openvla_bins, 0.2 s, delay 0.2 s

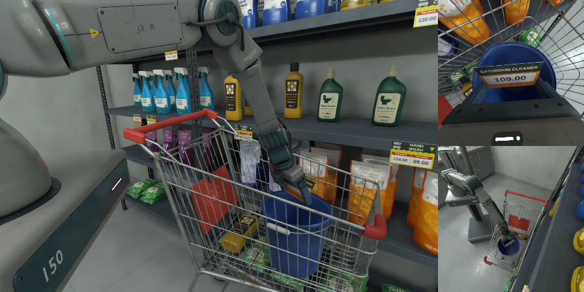R 246 154 774, 42 80 42, 42 23 -88, 99. Camera 1137, -5 -96 -28

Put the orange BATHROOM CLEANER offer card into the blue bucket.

128 150 133 119 124 146 223
